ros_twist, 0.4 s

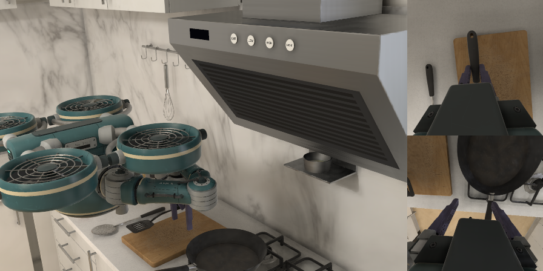R 238 -161 223, 0 0 -100, 0 -100 0, 80. L 419 148 99, 39 1 -92, 2 -100 0, 21. Camera -482 -1370 1000, 53 78 -32, 81 -58 -5

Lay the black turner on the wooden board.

right_twist: {linear: {x: 0.000, y: 0.000, z: 0.000}, angular: {x: 0.00, y: 0.00, z: 0.00}}
right_gripper: {position: 0.080}
left_twist: {linear: {x: 0.018, y: -0.078, z: -0.056}, angular: {x: 0.00, y: 0.00, z: 0.03}}
left_gripper: {position: 0.001}
